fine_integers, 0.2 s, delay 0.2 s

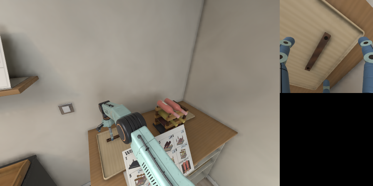R 698 117 101, 9 0 -100, 100 4 9, 142, tips 0 -82 146, 71 41 147, -71 41 147. Base. Camera 50 169 743, 80 -41 -44, -45 -89 0
69847,11713,10079,21281,22220,942,14210,0,-8201,14634,7142,4142,14685,-7129,4125,14659,0,0,0

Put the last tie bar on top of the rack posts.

69851,11707,8565,21271,22227,948,12204,0,-6737,14661,5903,3435,14667,-5867,3395,14648,-2,-24,0
